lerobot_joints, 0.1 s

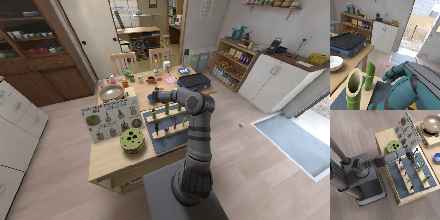R joints 35 47 46 92 90 -68 -21, 594 -135 258, 50 -9 -86, -18 -98 0, 52, tips 13 8 105, 18 73 106, 4 74 105. Torso joints 595. Base. Camera 14 129 847, 63 -25 -73, -36 -93 0
{"j1.pos": 35.3, "j2.pos": 47.2, "j3.pos": 46.0, "j4.pos": 91.9, "j5.pos": 89.6, "j6.pos": -67.7, "j7.pos": -21.4, "grip.pos": 65, "thumb_x.pos": 12.8, "thumb_y.pos": 8.4, "thumb_z.pos": 104.7, "index_x.pos": 17.7, "index_y.pos": 72.7, "index_z.pos": 105.6, "middle_x.pos": 3.5, "middle_y.pos": 73.6, "middle_z.pos": 105.3, "t1.pos": 594.9, "forward.pos": 0.0, "left.pos": 0.0, "turn_left.pos": 0.0}

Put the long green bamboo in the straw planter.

{"j1.pos": 31.5, "j2.pos": 54.5, "j3.pos": 42.9, "j4.pos": 83.6, "j5.pos": 86.6, "j6.pos": -66.6, "j7.pos": -22.1, "grip.pos": 72, "thumb_x.pos": 12.8, "thumb_y.pos": 3.8, "thumb_z.pos": 104.7, "index_x.pos": 17.7, "index_y.pos": 75.1, "index_z.pos": 105.6, "middle_x.pos": 3.5, "middle_y.pos": 74.7, "middle_z.pos": 105.3, "t1.pos": 594.9, "forward.pos": 0.0, "left.pos": -0.1, "turn_left.pos": 0.0}
